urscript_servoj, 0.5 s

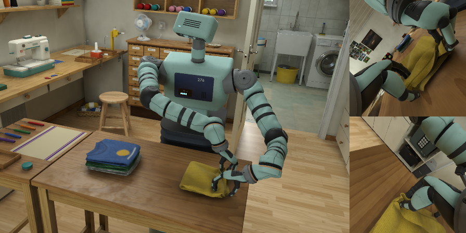R joints 98 3 -84 66 106 -60 9, 427 214 17, -1 -17 -98, 3 98 -17, 2, tips 11 27 105, 15 40 105, 3 43 106. L joints 49 40 -14 69 131 -109 -41, 553 221 23, -1 -26 -97, 3 96 -26, 43, tips 13 -11 104, 18 -67 105, 4 -67 105. Torso joints 190. Base. Camera 1459 247 689, -89 -22 -40, -26 96 5
servoj([1.7048, 0.0572, -1.4709, 1.1485, 1.8543, -1.0410, 0.1586]) # right
rq_move(249) # right
set_thumb([0.011, 0.027, 0.105]) # right
set_index([0.015, 0.040, 0.105]) # right
set_middle([0.003, 0.043, 0.106]) # right
servoj([0.8502, 0.7038, -0.2490, 1.2123, 2.2807, -1.8970, -0.7119]) # left
rq_move(119) # left
set_thumb([0.013, -0.011, 0.104]) # left
set_index([0.018, -0.067, 0.105]) # left
set_middle([0.004, -0.067, 0.105]) # left
set_torso([0.190])
set_base([0.000, 0.000, 0.0000])

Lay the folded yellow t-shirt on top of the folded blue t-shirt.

servoj([1.7006, 0.0562, -1.4707, 1.1442, 1.8539, -1.0390, 0.1528]) # right
rq_move(255) # right
set_thumb([0.014, 0.046, 0.099]) # right
set_index([0.016, 0.030, 0.101]) # right
set_middle([0.003, 0.037, 0.103]) # right
servoj([0.8479, 0.7032, -0.2451, 1.1812, 2.2816, -1.9058, -0.7397]) # left
rq_move(124) # left
set_thumb([0.012, -0.012, 0.104]) # left
